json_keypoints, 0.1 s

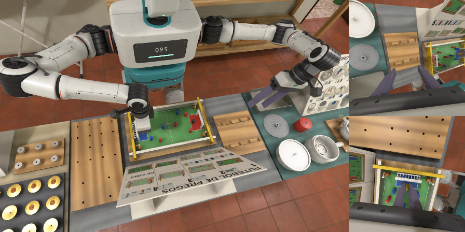R 363 -115 30, 0 0 -100, -100 0 0, 12. L 390 363 139, 0 -34 -94, 0 -94 34, 76. Base. Camera 672 -116 747, -43 18 -89, 23 97 8
{"right": {"points": [363.2, -115.3, 149.9, 378.9, -115.2, 29.8, 346.6, -115.3, 29.9]}, "left": {"points": [389.7, 403.8, 251.9, 390.3, 318.0, 155.2, 390.1, 408.7, 122.6]}, "base": [0.0, 0.0, 0.000]}

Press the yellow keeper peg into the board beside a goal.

{"right": {"points": [363.7, -115.9, 148.2, 373.8, -115.7, 28.2, 353.5, -115.7, 28.2]}, "left": {"points": [389.9, 403.8, 251.7, 390.5, 318.0, 155.0, 390.3, 408.7, 122.4]}}
